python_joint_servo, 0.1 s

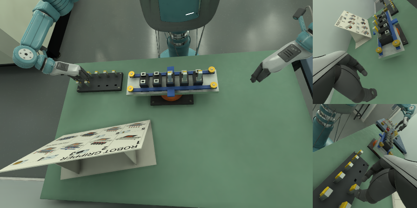R joints 79 65 -68 58 118 -93 -98, 486 -464 87, 1 1 -100, 0 100 1, 12, tips 15 28 125, 16 67 125, 6 43 74. L joints 101 58 -87 89 109 -62 -33, 560 264 173, 0 0 -100, -50 86 0, 24, tips 16 -20 124, 15 -74 125, 6 -44 74. Torso joints 247. Base. Camera 850 -27 678, -36 -13 -92, -2 99 -13
right.servo_j([1.376, 1.134, -1.191, 1.020, 2.064, -1.615, -1.718])
right.gripper.move(0.012)
right.move_thumb(0.015, 0.028, 0.125)
right.move_index(0.016, 0.067, 0.125)
right.move_middle(0.006, 0.043, 0.074)
left.servo_j([1.760, 1.011, -1.511, 1.553, 1.910, -1.081, -0.573])
left.gripper.move(0.024)
left.move_thumb(0.016, -0.020, 0.124)
left.move_index(0.015, -0.074, 0.125)
left.move_middle(0.006, -0.044, 0.074)
torso.move(0.247)
base.move(0.000, 0.000, 0.000)

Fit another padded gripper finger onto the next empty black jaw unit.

right.servo_j([1.376, 1.136, -1.194, 1.022, 2.059, -1.611, -1.719])
right.move_thumb(0.015, 0.027, 0.125)
right.move_index(0.015, 0.067, 0.125)
left.move_thumb(0.015, -0.020, 0.124)
